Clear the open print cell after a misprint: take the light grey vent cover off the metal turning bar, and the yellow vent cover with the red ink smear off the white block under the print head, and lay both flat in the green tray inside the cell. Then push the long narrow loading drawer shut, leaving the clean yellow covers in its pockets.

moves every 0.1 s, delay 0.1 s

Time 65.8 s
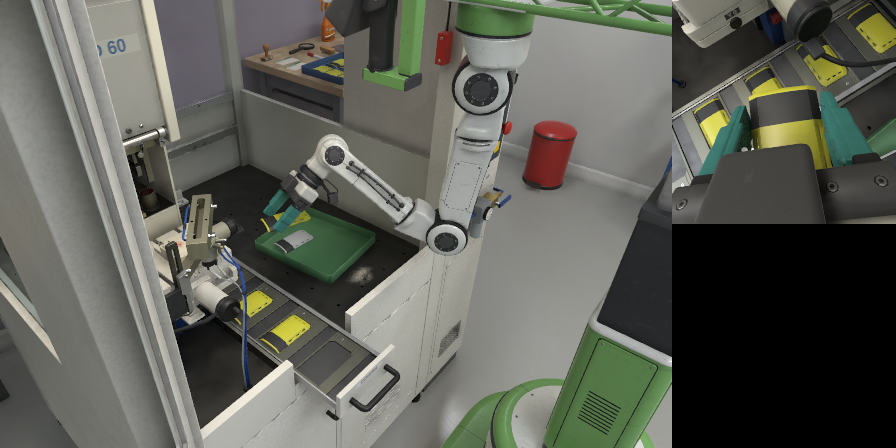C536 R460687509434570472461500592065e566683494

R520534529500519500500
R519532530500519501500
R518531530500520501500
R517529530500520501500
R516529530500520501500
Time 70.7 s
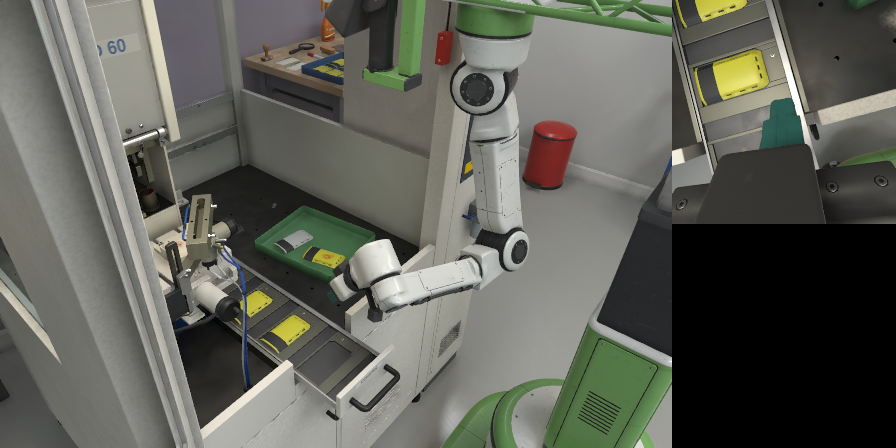C536 R499709461462582543575500566000e593679473

R527494452e517487470
R527495451e522482462
R527495450e518483467
R527498451
R527504453
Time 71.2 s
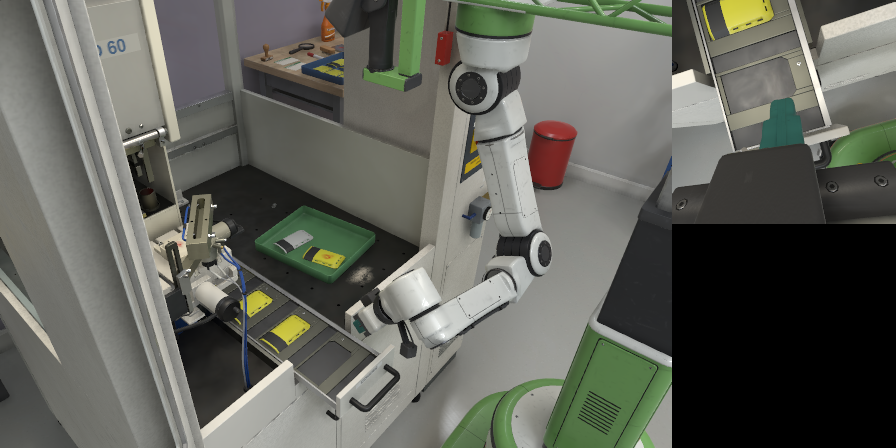C536 R514706433462582543575500566000e601671457

R524516459
R520528467
R513536481
R506539492
R501536499
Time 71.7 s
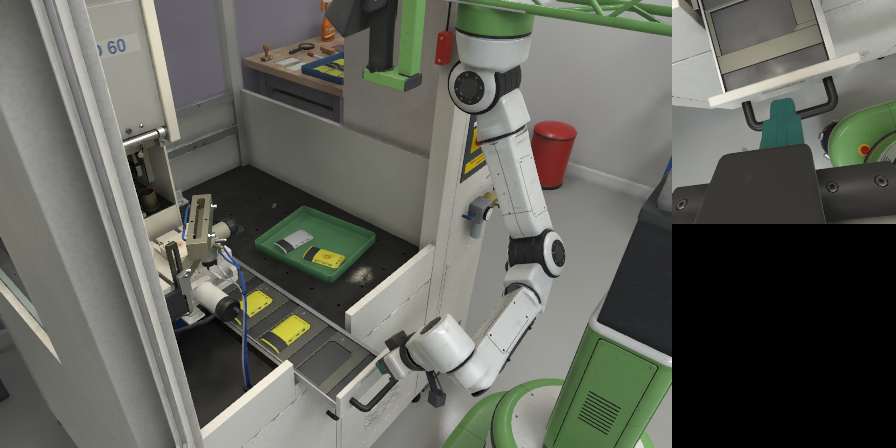C536 R523718419462582544575500566000e603668452

R499531501e491506507
R495524505
R491518508
R493510507
hold
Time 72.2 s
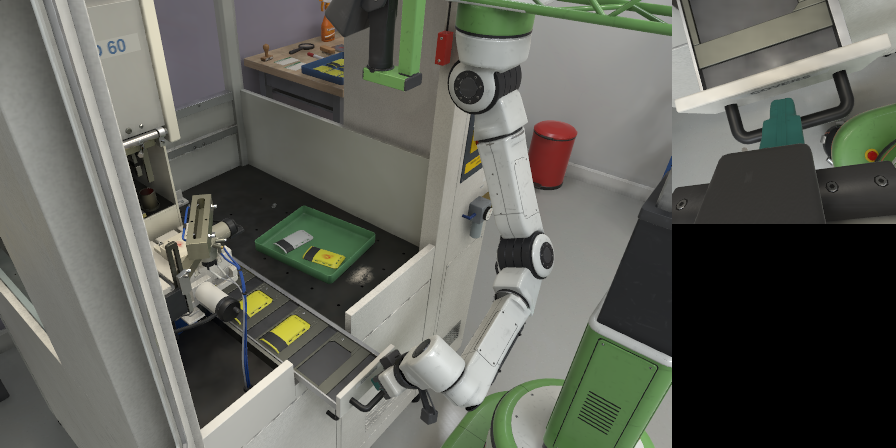C536 R521732421462582543575500566000e599671455

hold
hold
R495500504
R490500509
R485500514
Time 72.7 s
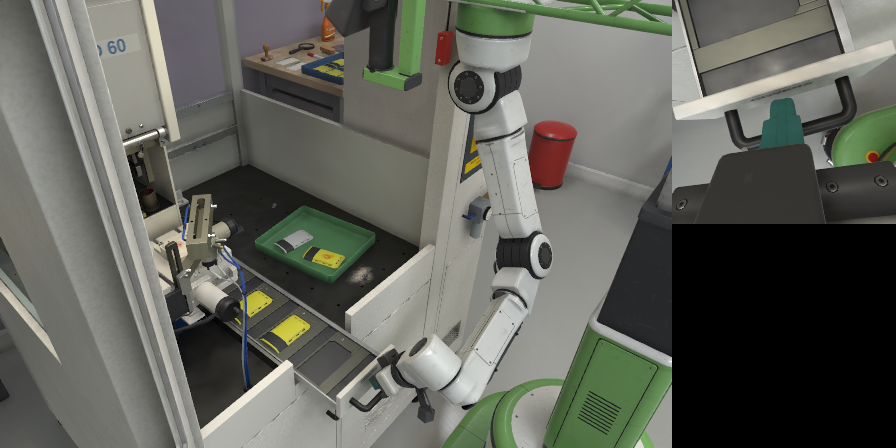C536 R519732422462582543575500566000e598671455

R481500517
R476500522
R476500523
R476499523
R475499523
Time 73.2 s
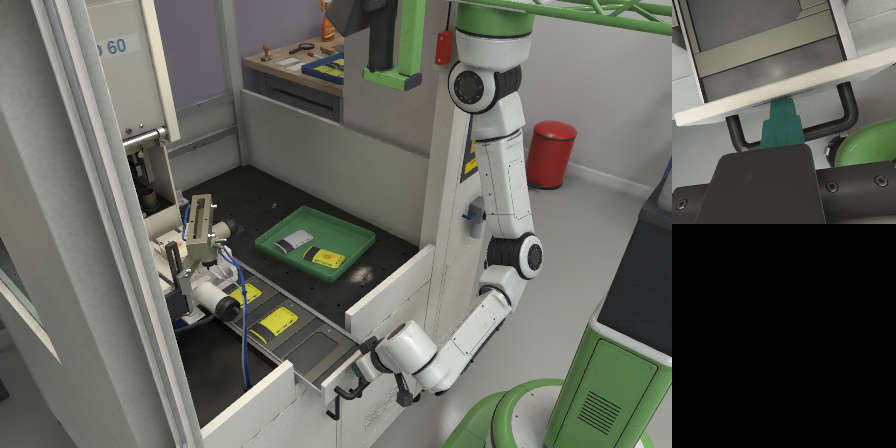C536 R510732431462582543575500566000e595674459

R475499524
R476499523
R481499519e489506508
R486499514
R489500511
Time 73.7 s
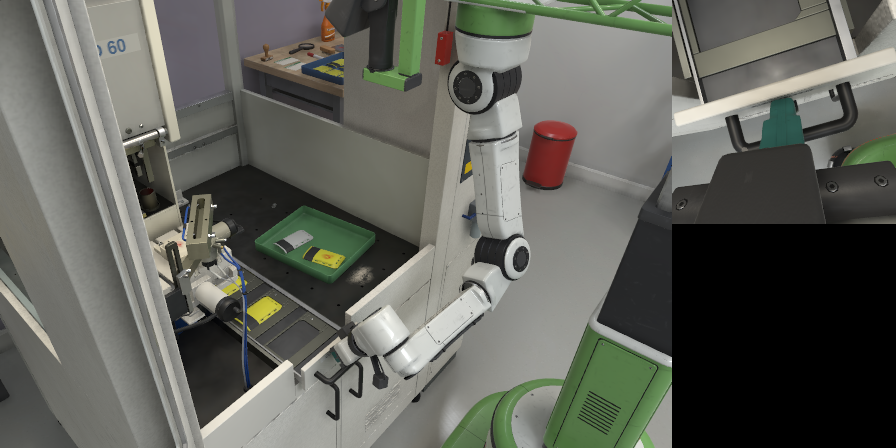C536 R499732441462582543575500566000e590676462

R491500509
R494500506
R497500503
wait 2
R503493498
R509485492501500501540
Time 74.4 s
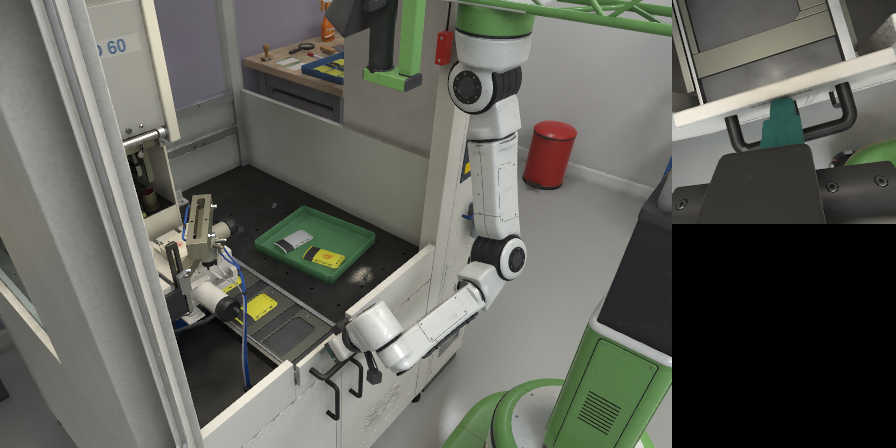C536 R497732443463582543575500566000e588677463

R516476485500500500540
R520469482500500500540
R520465482500500500540
R518465483501500500540
R514471487501500500540
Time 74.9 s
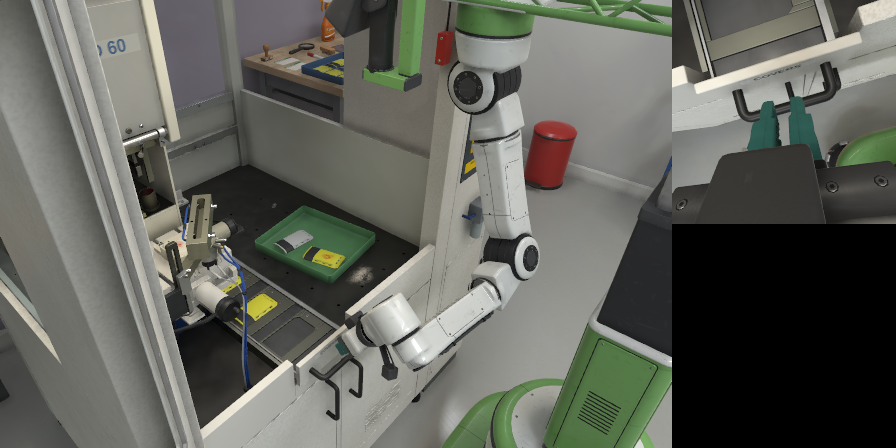C536 R504719436462582543575500566018e594674459

R510478491500500500540
R505488495500500500540e502498498
R502495498500500500540
R500500500500500500540
hold
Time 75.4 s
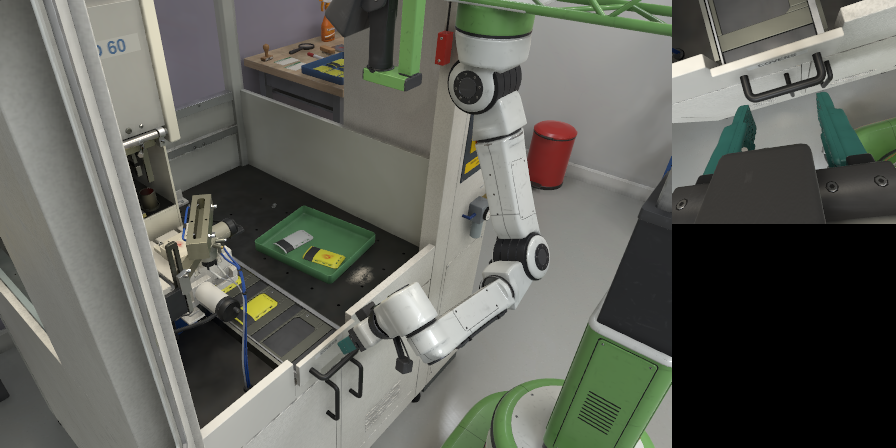C536 R509709431462582543575500566068e597672455

hold
hold
hold
hold
hold
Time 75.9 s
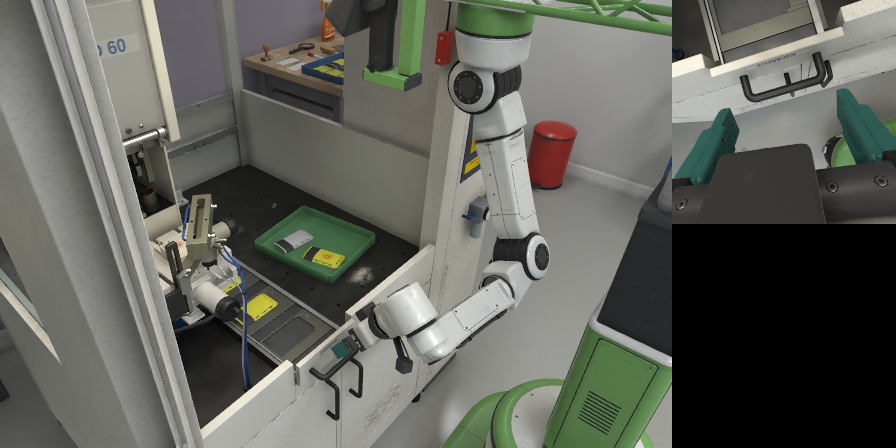C536 R509709431462582543575500566094e597672455

hold
hold
hold
hold
hold
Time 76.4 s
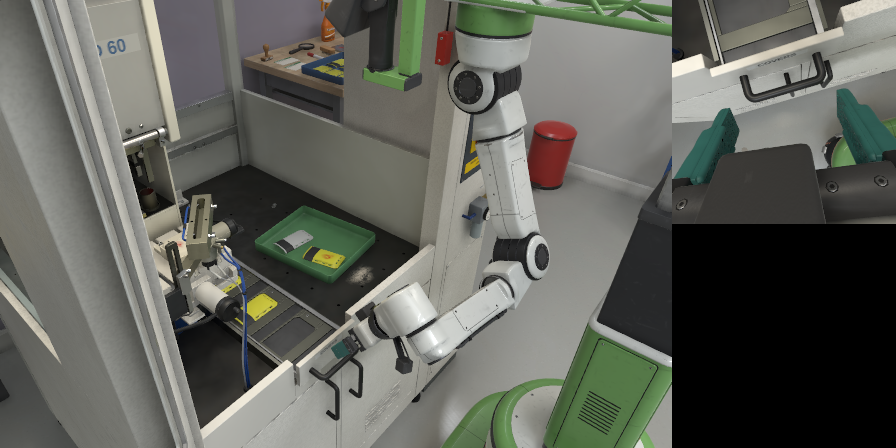C536 R509709431462582543575500566094e597672455

hold
hold
hold
hold
hold
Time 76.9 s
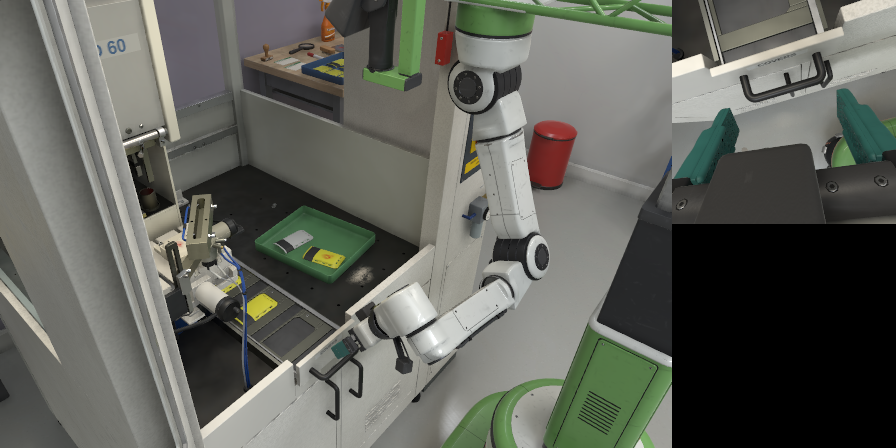C536 R509709431462582543575500566094e597672455

done
